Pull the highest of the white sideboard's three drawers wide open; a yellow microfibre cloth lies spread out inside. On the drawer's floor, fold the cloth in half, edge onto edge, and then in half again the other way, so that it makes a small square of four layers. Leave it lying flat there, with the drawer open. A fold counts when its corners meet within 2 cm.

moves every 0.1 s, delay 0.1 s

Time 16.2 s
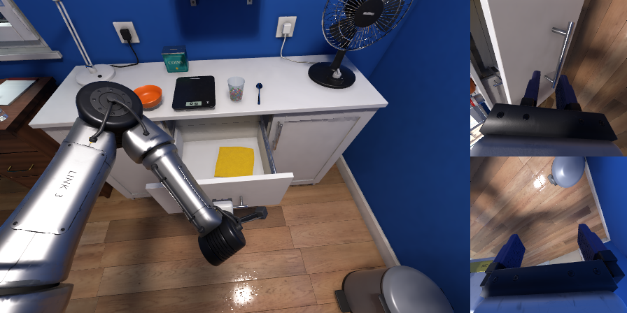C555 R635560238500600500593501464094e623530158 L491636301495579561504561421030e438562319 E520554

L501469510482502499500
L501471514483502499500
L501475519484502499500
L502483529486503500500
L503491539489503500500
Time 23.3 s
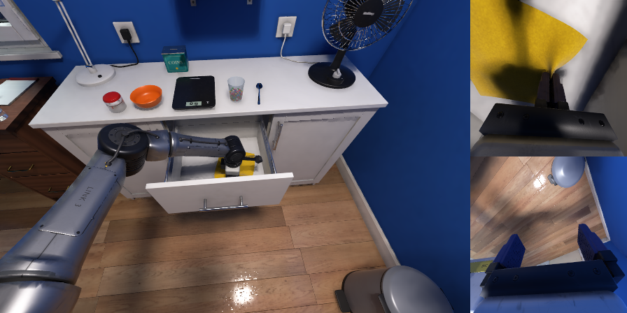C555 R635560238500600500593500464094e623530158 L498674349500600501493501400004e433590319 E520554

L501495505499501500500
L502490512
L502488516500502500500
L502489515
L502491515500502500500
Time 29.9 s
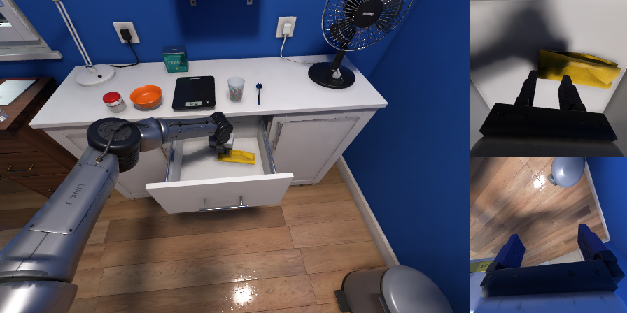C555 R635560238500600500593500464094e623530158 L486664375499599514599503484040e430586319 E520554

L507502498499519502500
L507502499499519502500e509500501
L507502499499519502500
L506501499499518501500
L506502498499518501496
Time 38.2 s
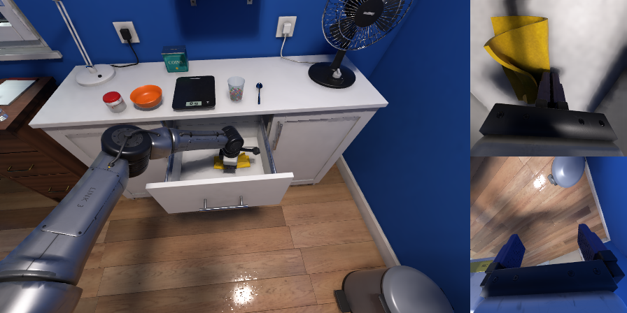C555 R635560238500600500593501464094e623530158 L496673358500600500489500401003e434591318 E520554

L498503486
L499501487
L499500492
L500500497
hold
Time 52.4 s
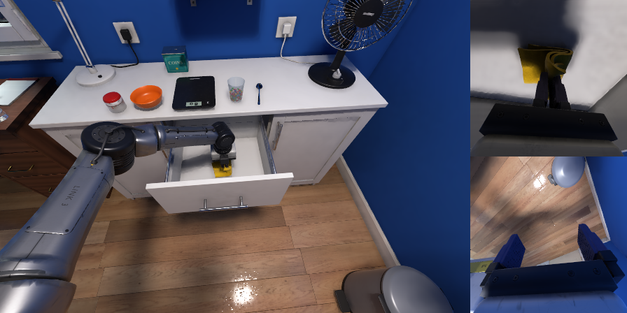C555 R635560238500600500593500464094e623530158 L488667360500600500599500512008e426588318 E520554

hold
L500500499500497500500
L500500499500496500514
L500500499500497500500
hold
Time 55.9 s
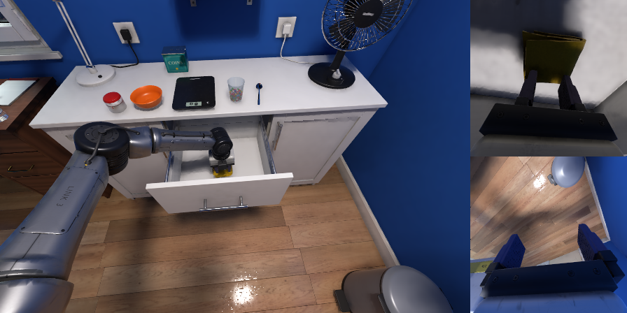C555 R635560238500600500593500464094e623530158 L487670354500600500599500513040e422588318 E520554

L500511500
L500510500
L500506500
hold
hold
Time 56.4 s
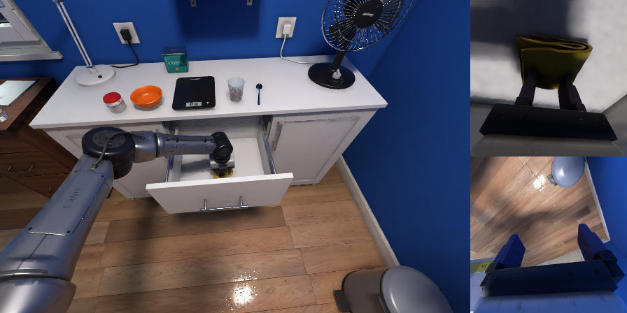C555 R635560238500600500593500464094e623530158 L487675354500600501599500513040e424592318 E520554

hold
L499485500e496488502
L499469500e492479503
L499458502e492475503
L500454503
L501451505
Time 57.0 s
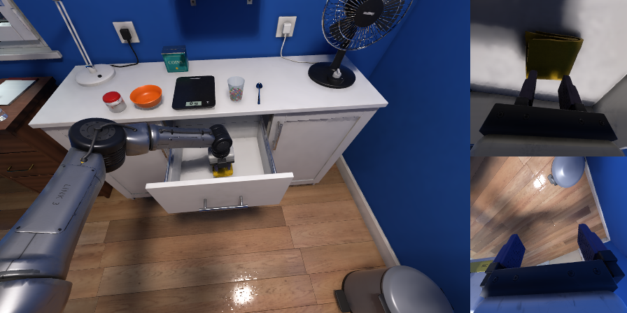C555 R635560238500600500593500464094e623530158 L487663354500600501599500513040e421584319 E520554

L500450505
L500449502
L500450498e494474499
L500451493e494471498
L501451489
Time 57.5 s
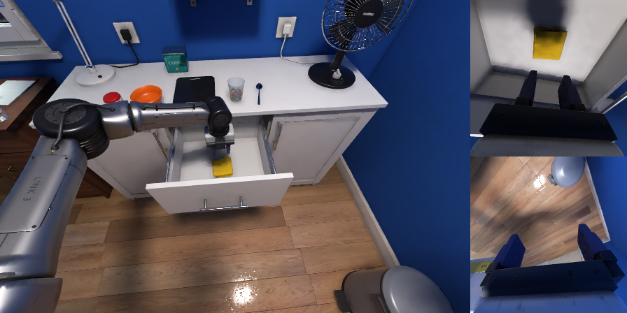C555 R635560238500600500593501464094e623530158 L487636356500600501599500513040e416571318 E520554

L501451486
L501455486
L501472491
hold
L500500500
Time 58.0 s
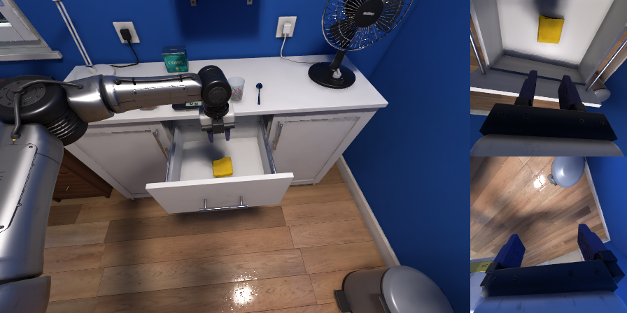C555 R635560238500600500593500464094e623530158 L487613350500600501599500513040e413559316 E520554

L500500500
hold
hold
hold
hold
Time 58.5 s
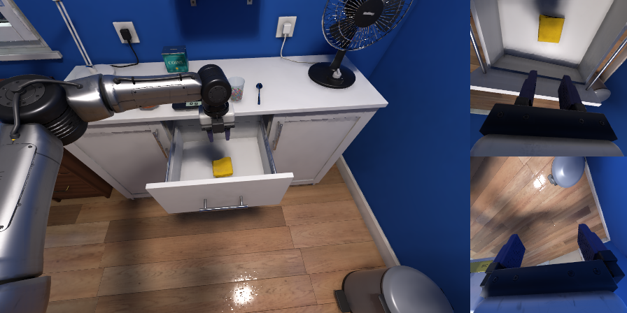C555 R635560238500600500593500464094e623530158 L487613350500600500599500513040e413559316 E520554

hold
hold
hold
hold
hold
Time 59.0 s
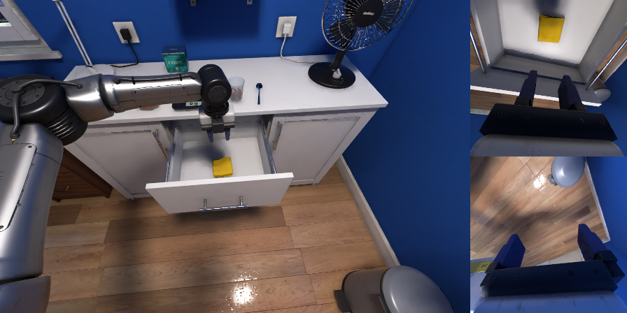C555 R635560238500600500593500464094e623530158 L487613350500600500599500513040e413559316 E520554

done
